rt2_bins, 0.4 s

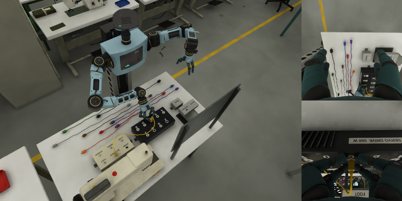R 483 -102 80, 59 0 -81, 0 100 0, 21, tips 19 -19 109, 19 19 109, -19 12 128, -19 -14 129. L 371 310 276, 0 0 -100, 100 0 0, 112, tips 19 66 131, 19 -66 131, -19 -66 131, -19 66 131. Base. Camera 969 -558 1306, -41 38 -83, 61 79 6

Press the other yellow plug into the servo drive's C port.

0 128 128 127 128 128 128 206 128 128 128 128 128 128 128 128 128 128 128 128 128 128 128 128 128 128 0 128 128 128 128 128 128 128 128 128 128 128 128 128 128 128
